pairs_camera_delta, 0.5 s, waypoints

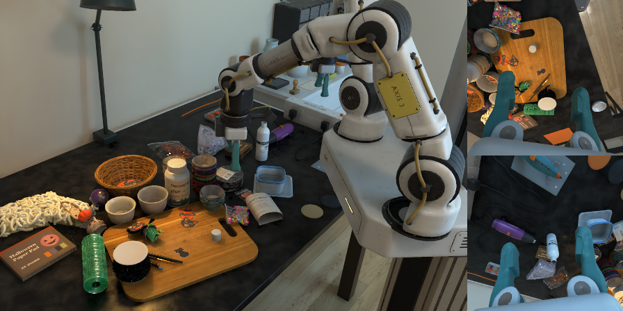R 293 -224 1467, -4 86 51, 7 52 -85, 72. L 0 3 1042, -4 86 51, 8 52 -85, 72. Camera 1598, 4 -86 -52

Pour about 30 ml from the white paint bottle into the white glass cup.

R: position x=-12 y=+6 z=+2 rotation rx=+1.2 ry=-4.4 rz=-2.7 | L: position x=+0 y=+0 z=+0 rotation rx=+0.0 ry=+0.0 rz=+0.0
